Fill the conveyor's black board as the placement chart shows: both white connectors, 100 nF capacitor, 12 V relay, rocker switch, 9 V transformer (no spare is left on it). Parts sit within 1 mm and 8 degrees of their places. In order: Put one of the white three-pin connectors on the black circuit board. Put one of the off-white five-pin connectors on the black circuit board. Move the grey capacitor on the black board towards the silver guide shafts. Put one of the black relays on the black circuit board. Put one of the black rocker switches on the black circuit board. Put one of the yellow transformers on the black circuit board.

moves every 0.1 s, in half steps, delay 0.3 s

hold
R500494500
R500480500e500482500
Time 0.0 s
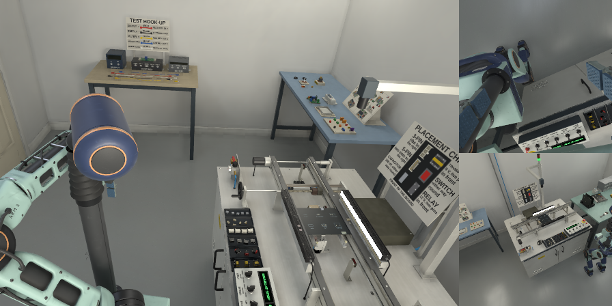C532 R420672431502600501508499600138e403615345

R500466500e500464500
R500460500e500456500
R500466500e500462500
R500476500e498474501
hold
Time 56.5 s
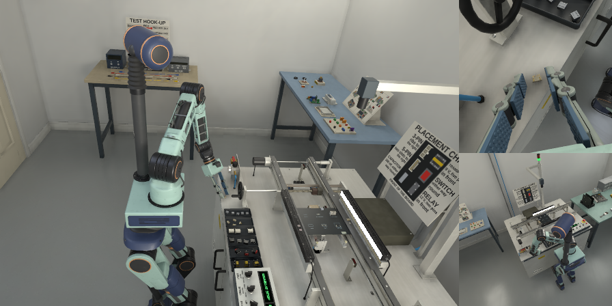C532 R520767578548578459436499423033e474628577

R496506501462500456500
R498504501465500459500
R500504500468500462500
R500504500475498471500
R500504500479498477500
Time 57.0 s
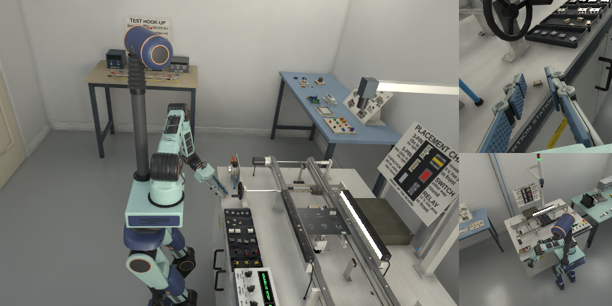C532 R519767579572529437435499424033e455667593

R500504500488498485500
R502506499
R502504499499500498500
hold
hold
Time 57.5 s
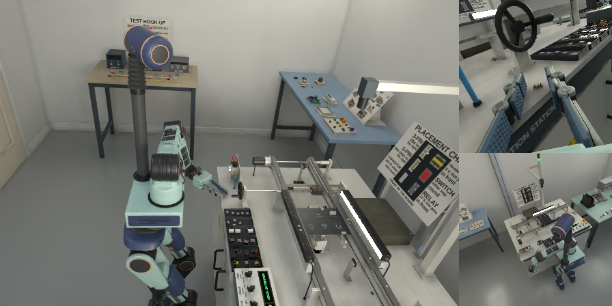C532 R518768579576505435435499424033e451685593

hold
R500502500500500500491
R500506500
R500508500
R500510500
R500500500
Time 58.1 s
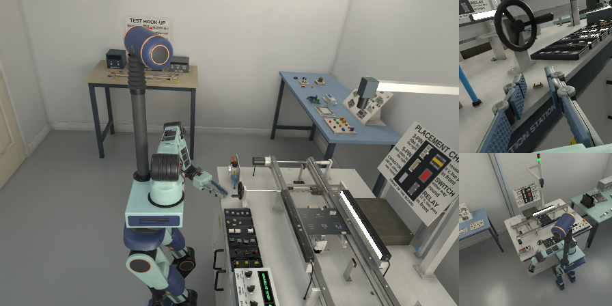C532 R519769579576505435435499424026e451686593

hold
hold
hold
hold
hold
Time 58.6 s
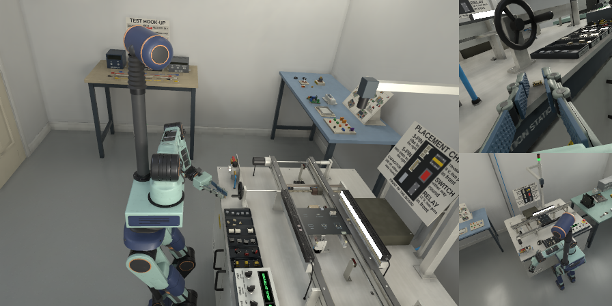C532 R519769579576505435435499424024e451687593

R500500500500500500485
hold
hold
hold
hold
hold
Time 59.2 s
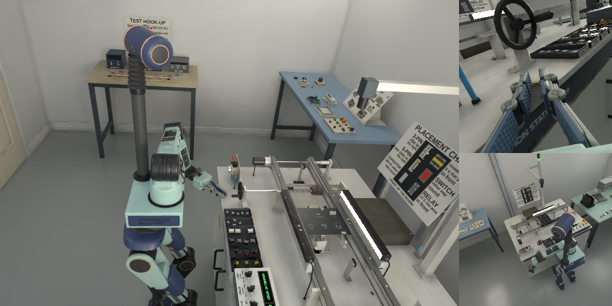C532 R519769579576505435435499424015e451687593

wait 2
R498490501
R497478499
R499460492
R505442483501500502500
R513424470503500503500
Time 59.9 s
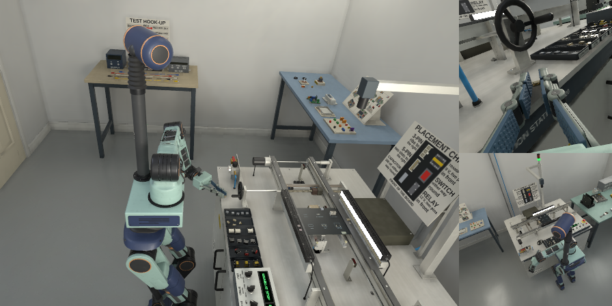C532 R518768579576505435435499424014e451686593

R519414457508502504500
R523412452515502507500
R524414454524502513500
R524420454527504516500
R526424453529504517500
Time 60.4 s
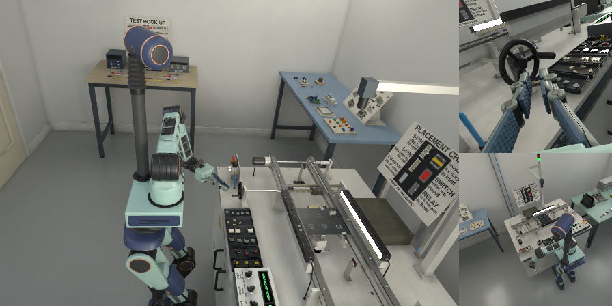C532 R522747570576513436435501424014e451657591

R532430457531506517500
R539432459531506517500
R547434458529508515500
R551438457529508515500
R559446456529506517500
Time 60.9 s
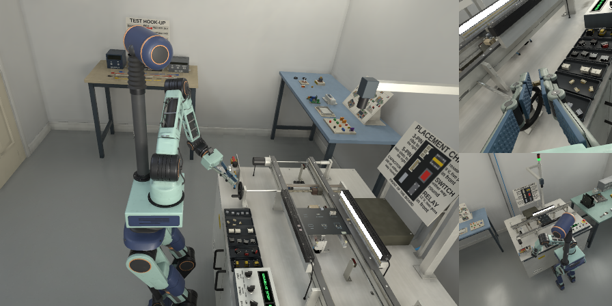C532 R531727557569542442432512428014e459618571

R567452454531508517500
R573460456529508517500
R577468461529508517500
R583476465529510517500
R584484469527510518500
